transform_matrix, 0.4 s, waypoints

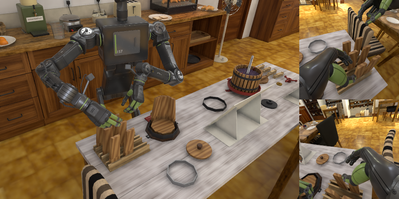R 589 -229 1051, -20 68 -71, 97 26 -3, 34, tips 15 23 124, 23 71 126, 6 71 125, -10 40 66, -21 39 60. L 426 -131 976, -10 -63 -77, -99 -3 15, 34, tips 15 -22 124, 23 -71 126, 6 -71 125, -10 -40 66, -21 -39 60. Base. Camera 1362 -444 1679, -75 36 -55, 41 91 4
right matrix: -0.164 0.965 -0.203 0.589 0.688 0.259 0.678 -0.229 0.707 -0.028 -0.707 1.051; gripper: 0.034; thumb: 0.015 0.023 0.124; index: 0.023 0.071 0.126; middle: 0.006 0.071 0.125; ring: -0.010 0.040 0.066; little: -0.021 0.039 0.060
left matrix: 0.114 -0.989 -0.097 0.426 -0.775 -0.027 -0.631 -0.131 0.622 0.147 -0.769 0.976; gripper: 0.034; thumb: 0.015 -0.022 0.124; index: 0.023 -0.071 0.126; middle: 0.006 -0.071 0.125; ring: -0.010 -0.040 0.066; little: -0.021 -0.039 0.060
base: 0.000 0.000 0.000

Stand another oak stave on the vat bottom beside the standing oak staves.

right matrix: -0.164 0.965 -0.202 0.589 0.688 0.259 0.678 -0.229 0.707 -0.028 -0.706 1.051; index: 0.024 0.070 0.126; ring: -0.010 0.040 0.067; little: -0.021 0.039 0.059
left matrix: 0.243 -0.969 0.043 0.431 -0.753 -0.216 -0.622 -0.188 0.612 0.119 -0.782 0.973; thumb: 0.016 -0.021 0.124; index: 0.023 -0.071 0.125; middle: 0.006 -0.070 0.125; ring: -0.010 -0.040 0.067
